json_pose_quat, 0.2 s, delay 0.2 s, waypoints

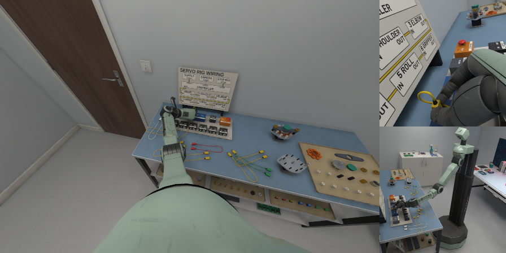R 843 -133 77, 69 -34 -64, -41 -91 4, 0, tips 21 44 148, 22 72 150, 8 54 75, -14 51 67. Base. Head -8 50. Camera 103 -10 775, 64 -9 -76, -13 -99 0
{"arm": {"position": [0.843, -0.133, 0.077], "rotation": [0.106, 0.887, -0.184, 0.410], "gripper": 0.000, "thumb": [0.021, 0.044, 0.148], "index": [0.022, 0.072, 0.150], "middle": [0.008, 0.054, 0.075], "ring": [-0.014, 0.051, 0.067]}, "base": [0.000, 0.000, 0.000], "head": [-0.133, 0.869]}

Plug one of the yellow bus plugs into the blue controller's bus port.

{"arm": {"position": [0.843, -0.133, 0.070], "rotation": [0.103, 0.888, -0.184, 0.410], "thumb": [0.022, 0.052, 0.146], "index": [0.024, 0.063, 0.148], "middle": [0.008, 0.054, 0.076], "ring": [-0.014, 0.051, 0.068]}, "head": [-0.131, 0.869]}
